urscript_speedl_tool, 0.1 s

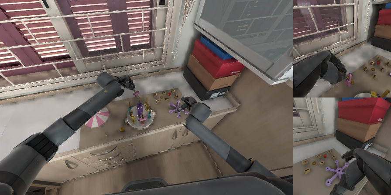R 222 619 438, -41 86 31, 65 4 76, 96, tips 16 -13 122, 29 106 123, 6 107 125, -13 40 66. L -91 555 531, 46 89 3, 4 2 -100, 0, tips 17 -41 123, 24 -53 125, 6 -48 124, -13 -41 62. Base. Camera 730, 0 78 63, 100 0 0

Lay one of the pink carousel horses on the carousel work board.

speedl(in_tool([0.000, 0.000, 0.000, 0.00, 0.00, 0.00]), a=5) # right
rq_move(0) # right
set_thumb([0.000, 0.000, 0.000]) # right
set_index([0.000, 0.000, 0.000]) # right
set_middle([0.000, 0.000, 0.000]) # right
set_ring([0.000, 0.000, 0.000]) # right
speedl(in_tool([-0.017, -0.034, 0.036, 0.30, 0.26, -0.53]), a=5) # left
rq_move(255) # left
set_thumb([0.000, 0.000, 0.000]) # left
set_index([0.000, 0.000, 0.000]) # left
set_middle([0.000, 0.000, 0.000]) # left
set_ring([0.000, 0.000, 0.000]) # left
set_base([0.000, 0.000, 0.00])
